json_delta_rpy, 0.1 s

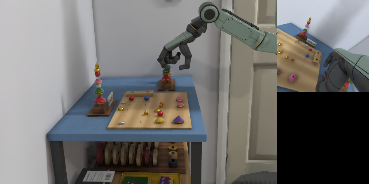R 478 92 875, 3 0 -100, 100 -5 3, 18, tips 22 30 129, 23 83 130, 8 52 90, -13 48 79. Base. Camera 276 1308 1155, 27 -92 -29, -96 -27 -4

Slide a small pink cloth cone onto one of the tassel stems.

{"arm": {"position": {"x": -8.9, "y": 17.1, "z": -12.0}, "rotation": {"roll": -0.1, "pitch": 0.2, "yaw": -1.5}}}
